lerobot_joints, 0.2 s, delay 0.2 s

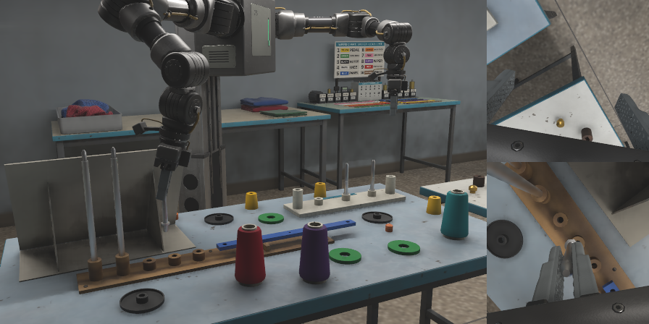R joints 75 103 -115 96 -64 -7 64, 117 -703 185, -24 -9 -97, -33 94 0, 11. L joints 90 31 -102 84 -78 2 144, 572 263 274, 0 0 -100, 0 100 0, 110. Torso joints 883. Camera 649 -1589 485, -34 91 -22, 94 35 -2
{"right_j1.pos": 75.4, "right_j2.pos": 102.7, "right_j3.pos": -115.2, "right_j4.pos": 96.0, "right_j5.pos": -63.8, "right_j6.pos": -7.4, "right_j7.pos": 64.0, "right_grip.pos": 10, "left_j1.pos": 90.5, "left_j2.pos": 30.5, "left_j3.pos": -102.0, "left_j4.pos": 84.3, "left_j5.pos": -78.4, "left_j6.pos": 1.6, "left_j7.pos": 143.9, "left_grip.pos": 100, "t1.pos": 883.4}

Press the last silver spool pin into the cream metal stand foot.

{"right_j1.pos": 74.1, "right_j2.pos": 96.9, "right_j3.pos": -108.9, "right_j4.pos": 109.3, "right_j5.pos": -71.1, "right_j6.pos": -13.6, "right_j7.pos": 73.0, "right_grip.pos": 0, "left_j1.pos": 90.4, "left_j2.pos": 30.6, "left_j3.pos": -101.8, "left_j4.pos": 84.5, "left_j5.pos": -78.4, "left_j6.pos": 1.4, "left_j7.pos": 144.0, "left_grip.pos": 100, "t1.pos": 884.1}
